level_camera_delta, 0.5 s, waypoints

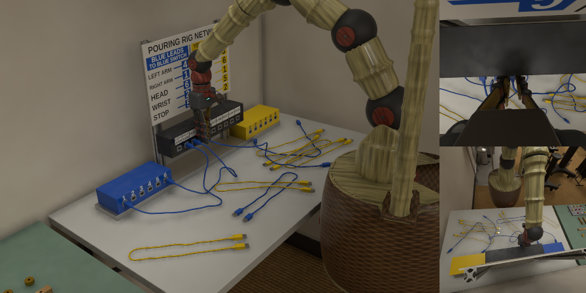R -92 714 1528, 0 100 0, 65 0 76, 14. Base. Camera 864, -2 44 90, 100 6 0

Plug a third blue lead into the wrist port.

R488500509503500503494 B500500500
